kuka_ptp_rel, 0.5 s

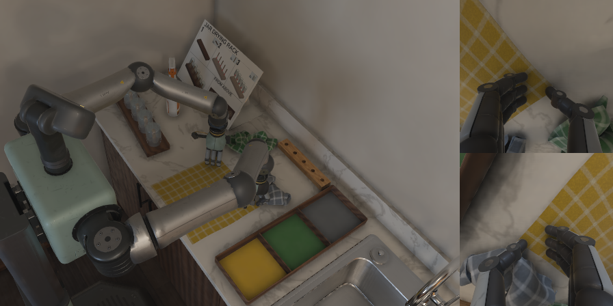R joints 97 10 -128 62 -59 25 11, 645 -125 926, -3 3 -100, -71 70 4, 29, tips 0 -24 145, 23 23 147, 0 22 146, -23 23 146. L joints 96 9 -126 60 -61 24 9, 648 128 924, -3 -2 -100, 71 71 -4, 29, tips 0 24 145, 23 -23 147, 0 -23 147, -23 -23 146. Torso joints 812. Base. Camera -61 -775 2320, 42 49 -76, 81 -59 8

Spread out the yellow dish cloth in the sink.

R: PTP_REL {A1 -0.10, A2 -0.08, A3 -0.03, A4 -0.17, A5 0.04, A6 0.03, A7 -0.05}
R: GRIP(14.6)
R: SET_thumb({thumb_x 0.0, thumb_y 7.9, thumb_z -0.1})
R: SET_index({index_x 0.0, index_y -8.2, index_z -0.1})
R: SET_middle({middle_x 0.0, middle_y -8.7, middle_z -0.5})
R: SET_ring({ring_x 0.0, ring_y -6.6, ring_z 0.6})
L: GRIP(16.3)
L: SET_thumb({thumb_x 0.0, thumb_y -8.5, thumb_z -0.7})
L: SET_index({index_x 0.0, index_y 8.0, index_z 0.1})
L: SET_middle({middle_x 0.0, middle_y 8.6, middle_z -0.2})
L: SET_ring({ring_x 0.0, ring_y 8.2, ring_z 0.1})
